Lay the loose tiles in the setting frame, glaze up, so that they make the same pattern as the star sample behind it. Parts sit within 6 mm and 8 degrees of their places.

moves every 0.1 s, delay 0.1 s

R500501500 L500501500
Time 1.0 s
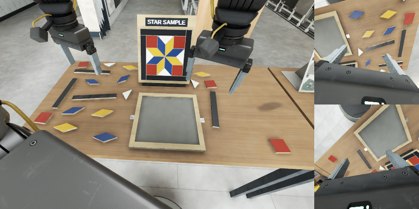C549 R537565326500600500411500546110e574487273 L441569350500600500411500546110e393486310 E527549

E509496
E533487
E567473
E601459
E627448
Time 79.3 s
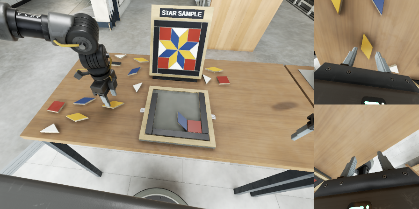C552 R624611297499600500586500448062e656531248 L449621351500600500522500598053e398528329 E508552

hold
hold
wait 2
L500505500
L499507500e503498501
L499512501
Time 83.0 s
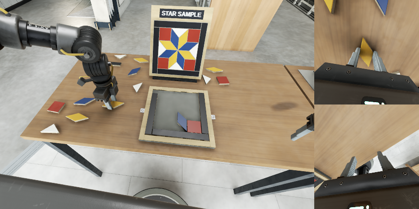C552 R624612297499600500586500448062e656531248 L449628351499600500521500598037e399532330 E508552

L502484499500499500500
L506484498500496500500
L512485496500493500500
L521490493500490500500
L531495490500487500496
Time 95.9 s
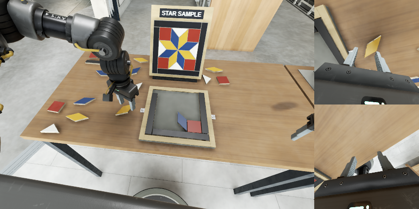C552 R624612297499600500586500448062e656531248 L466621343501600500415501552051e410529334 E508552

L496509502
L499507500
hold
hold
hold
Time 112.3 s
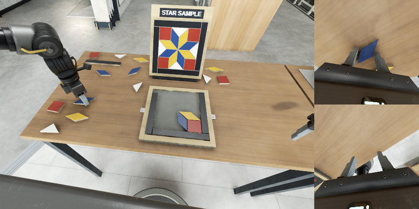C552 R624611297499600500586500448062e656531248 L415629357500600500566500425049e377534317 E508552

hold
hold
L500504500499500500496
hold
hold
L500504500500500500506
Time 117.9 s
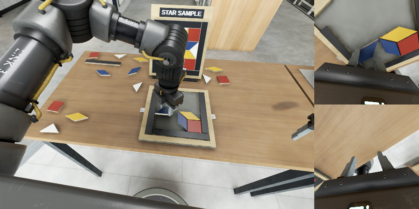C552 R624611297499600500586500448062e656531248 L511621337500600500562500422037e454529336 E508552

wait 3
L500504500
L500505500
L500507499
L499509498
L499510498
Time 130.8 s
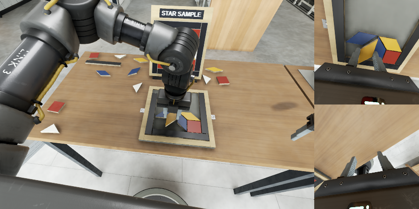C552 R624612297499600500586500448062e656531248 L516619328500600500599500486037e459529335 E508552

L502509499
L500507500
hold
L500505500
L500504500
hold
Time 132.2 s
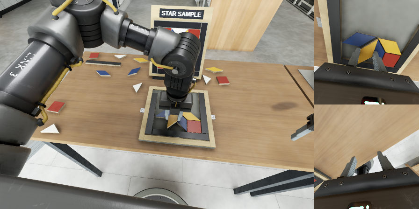C552 R624612297499600500586500448062e656531248 L517623328500600500599500488037e460531335 E508552

L500509500
L500508500
L500508500
hold
hold
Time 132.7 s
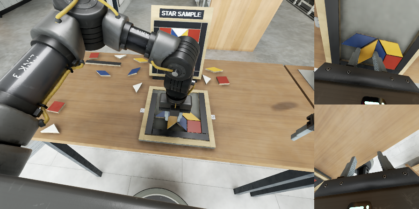C552 R624612297499600500586500448062e656531248 L517625329500600500599500489037e461533336 E508552

hold
hold
hold
L500504500500500500514
L500504500500500500508
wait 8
L500503500
L500501500
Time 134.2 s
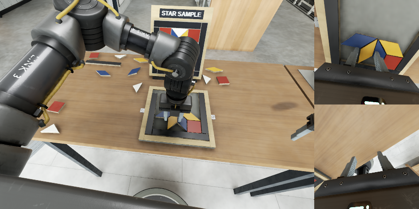C552 R624612297499600500586500448062e656531248 L517625329500600500599500489045e461533336 E508552

L500497500
L499494500
L499491500
L498490500e498486497
L496489501
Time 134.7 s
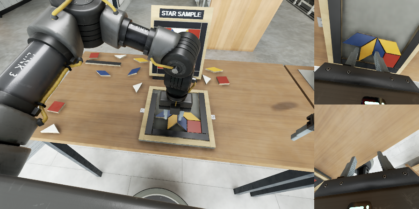C552 R624612297499600500586500448062e656531248 L517621329500600500599500489045e460529335 E508552

L492491501500501500505
L487495502
L481499502500501500504
L474502504
L468503505500500500503
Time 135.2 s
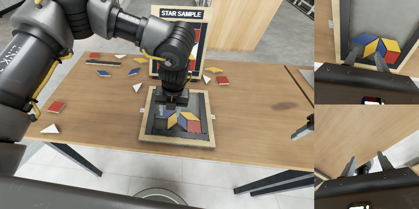C552 R624612297499600500586500448062e656531248 L511616329500600500599500487049e452525335 E508552

L461504506500501500500
L456505506500501500506
L452504507
L451504507500501500503
L449503508e451497495
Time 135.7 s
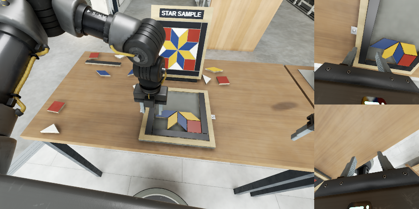C552 R624612297499600500586501448062e656531248 L491616332501600500599499487058e431525337 E508552

L449504507500501501504
L449504508
L450504507500501500503
L449504507
L449504507500501500500
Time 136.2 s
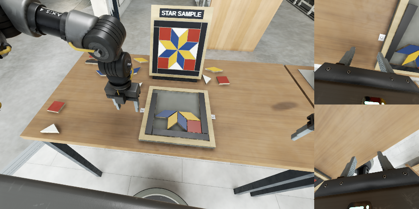C552 R624612297499600500586501448062e656531248 L466616336501600500599499485065e407526332 E508552

L449504507e455500481
L450503508e459494478
L449503508500501501500e461491475
L449504508500501501505
L448504507
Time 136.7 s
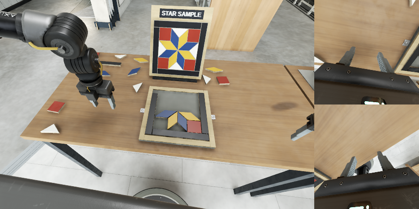C552 R624612297499600500586500448062e656531248 L442615340500600500599500483065e386524321 E508552

L449504507500501500500
L448504507500501500496e466505473
L449504508
L450503508
L450504508500501501500
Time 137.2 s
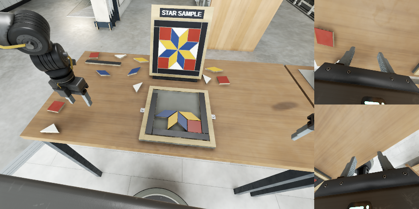C552 R624611297499600500586500448062e656531248 L417615344501600500598499482066e369528308 E508552

L452504508
L454505508
L459505507500501500500e486505484
L464506505
L471508504
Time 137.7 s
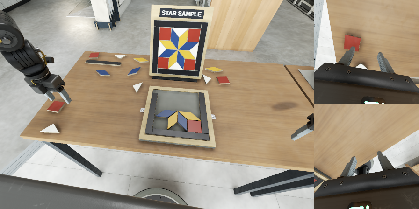C552 R624612297499600500586500448062e656531248 L395616347501600500598499480066e361531299 E508552

L476512503
L483514503
L488515502
L494514501
L498513500
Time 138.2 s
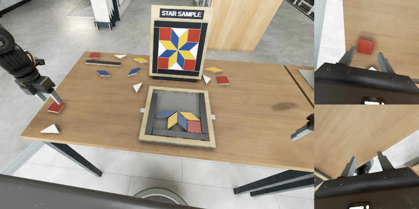C552 R624612297499600500586500448062e656531248 L385620348500600500598499480066e359535297 E508552

L500510500
L500507500
L500505500
hold
L500504500500501500500
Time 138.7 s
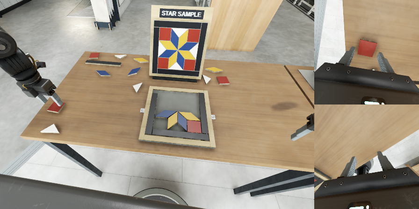C552 R624612297499600500586500448062e656531248 L385623348500600500598500480066e359535297 E508552

hold
hold
L500505500
L500507500
L500511500
L500515500
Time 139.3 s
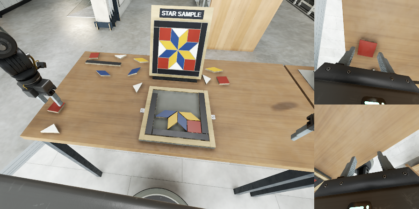C552 R624612297499600500586500448062e656531248 L385623349500600500598500479066e359536297 E508552

L500518500
L500517500
L500513500
L500509500
hold
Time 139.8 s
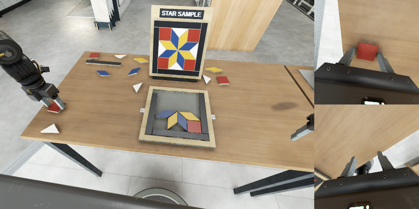C552 R624612297499600500586500448062e656531248 L385629349500600500598500479066e359538298 E508552

hold
hold
L500504500500500501496
hold
L501504500500500500496
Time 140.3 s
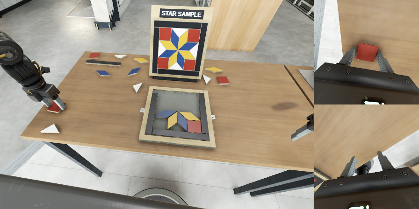C552 R624612297499600500586500448062e656531248 L385629349500600500598500479062e360538299 E508552

L500504500500500500496
L500504500500500500496
L500504500500500500496
L500504500500500500496
L500504500500500500496
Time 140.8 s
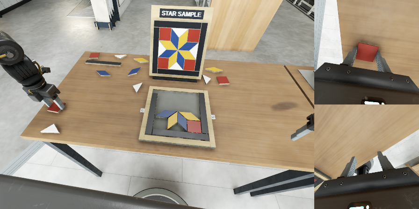C552 R624612297499600500586500448062e656531248 L385629349500600500598500479054e359538299 E508552

hold
L500504500500500500496
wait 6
L500502500
L500500500
L500495499
L500491499
L500487500
L501485500
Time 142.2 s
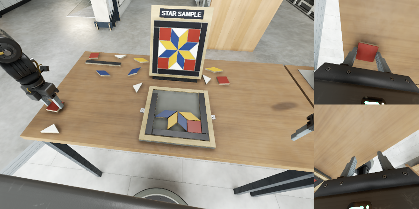C552 R624612297499600500586500448062e656531248 L385626348500600500598500479054e359537298 E508552

L504486499
L506487499
L510493498
L515497497500499500500
L520501495
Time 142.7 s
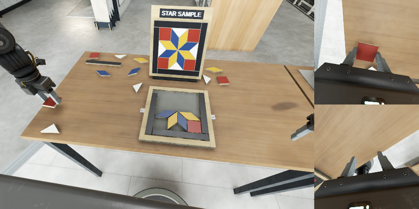C552 R624612297499600500586500448062e656531248 L388618348500600500598500479054e360534298 E508552

L525503495
L531504494
L536504493500499500500e512493513
L539504492
L541504492
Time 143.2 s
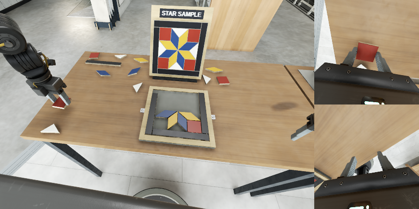C552 R624611297499600500586500448062e656531248 L402618345499600500598501481054e365531303 E508552

L543503492500499499500
L544504492
L544504491e524492522
L544504491
L544503491500499500500
